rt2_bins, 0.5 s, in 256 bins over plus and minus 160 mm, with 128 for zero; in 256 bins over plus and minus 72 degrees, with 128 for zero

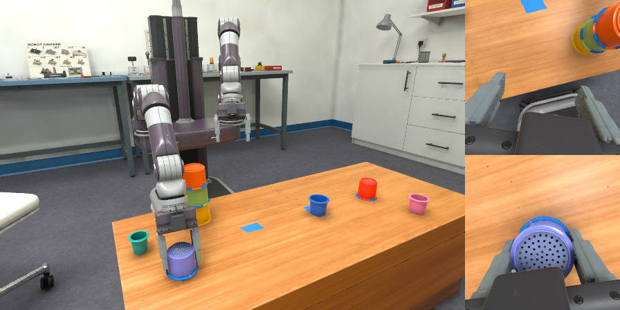R 683 -239 35, 34 -3 -94, -8 -100 0, 68. L 399 40 238, 32 -13 -94, -39 -92 0, 94. Base. Camera 1261 -360 486, -86 40 -31, 42 90 -2

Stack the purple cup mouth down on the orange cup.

0 127 126 188 128 128 128 92 128 128 128 128 128 128 0 128 128 128
